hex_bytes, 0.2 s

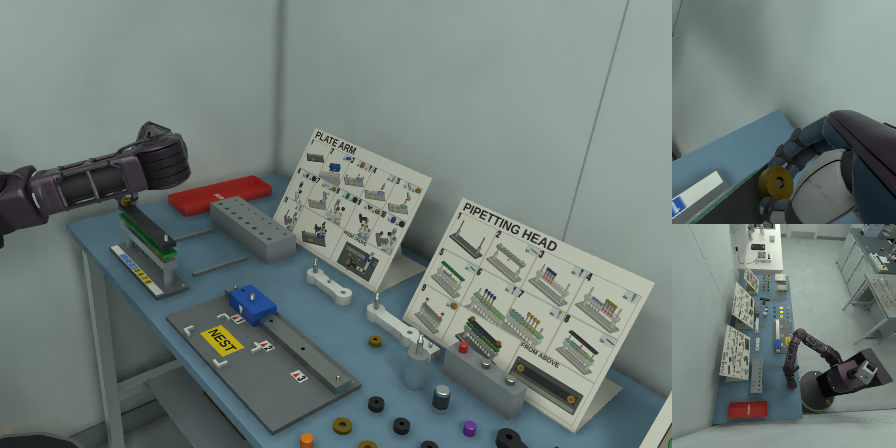R -462 658 1348, 1 100 -1, -86 1 52, 21, tips 12 22 104, 21 55 105, 5 56 105, -8 34 53, -17 33 48. Base. Camera 800, 3 45 89, 100 -7 0

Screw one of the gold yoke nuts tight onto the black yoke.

7FE7FC7FF7F87FCC44ED28008008008008008008008008008018007F28067FF7F2800800800
